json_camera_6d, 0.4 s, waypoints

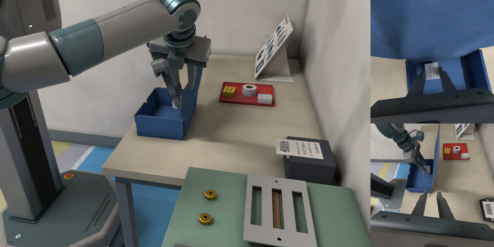R -3 -109 799, 5 42 91, 96 24 -16, 31. L -21 -86 1082, 34 85 41, -21 49 -85, 41. Base. Camera 1313, -1 -87 -50
{"right": {"position": [-0.003, -0.109, 0.799], "rotation": [0.288, -0.875, 0.390, 0.956, 0.242, -0.164], "gripper": 0.031}, "left": {"position": [-0.021, -0.086, 1.082], "rotation": [0.916, -0.202, -0.346, -0.211, 0.490, -0.846], "gripper": 0.041}, "base": [0.000, 0.000, 0.000]}

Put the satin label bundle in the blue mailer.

{"right": {"position": [-0.004, -0.110, 0.799], "rotation": [0.288, -0.874, 0.390, 0.956, 0.241, -0.165], "gripper": 0.031}, "left": {"position": [-0.017, -0.056, 1.098], "rotation": [0.915, -0.206, -0.348, -0.213, 0.486, -0.848], "gripper": 0.036}, "base": [0.000, 0.000, 0.000]}
